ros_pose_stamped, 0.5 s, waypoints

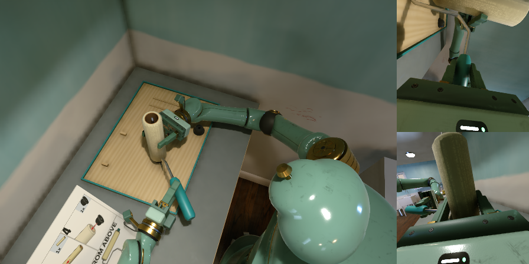R 588 -101 176, 14 96 26, 99 -14 0, 57. L 443 -11 150, 7 -100 0, 0 0 100, 31. Base. Camera 271 217 911, 24 -48 -84, -86 -51 5
right_pose: {position: {x: 0.5878, y: -0.1010, z: 0.1761}, orientation: {x: -0.462, y: -0.397, z: -0.599, w: 0.520}}
right_gripper: {position: 0.0571}
left_pose: {position: {x: 0.4433, y: -0.0113, z: 0.1503}, orientation: {x: 0.707, y: 0.023, z: 0.023, w: 0.706}}
left_gripper: {position: 0.0313}
base: {forward: 0.0000, left: 0.0000, turn_left: 0.000}

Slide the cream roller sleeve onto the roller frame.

right_pose: {position: {x: 0.5878, y: -0.1010, z: 0.1701}, orientation: {x: -0.462, y: -0.397, z: -0.599, w: 0.520}}
right_gripper: {position: 0.0470}
left_pose: {position: {x: 0.4428, y: -0.0112, z: 0.1496}, orientation: {x: 0.709, y: 0.026, z: 0.019, w: 0.704}}
left_gripper: {position: 0.0212}
base: {forward: 0.0001, left: -0.0003, turn_left: 0.000}
